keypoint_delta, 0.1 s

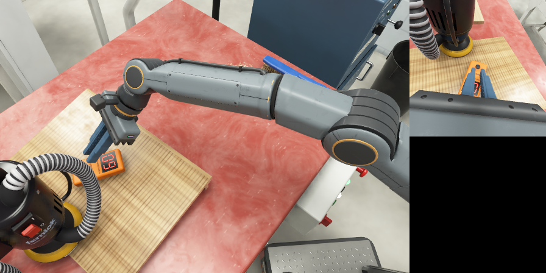R -267 712 385, -58 76 -28, -49 -5 87, 14. Camera 1732, 2 85 53, 100 -3 0

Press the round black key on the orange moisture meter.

R523481511516505479490502531
